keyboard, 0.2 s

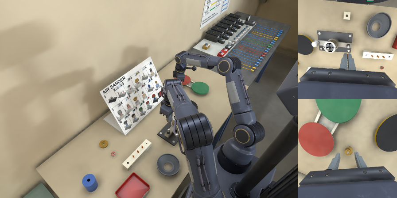R 198 907 1016, 0 100 0, 2 0 -100, 46. L 98 797 630, 0 100 0, -64 0 -77, 2. Base. Camera 969, -1 72 70, 100 1 0

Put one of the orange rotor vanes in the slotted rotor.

L> d34 r15 w19 x2
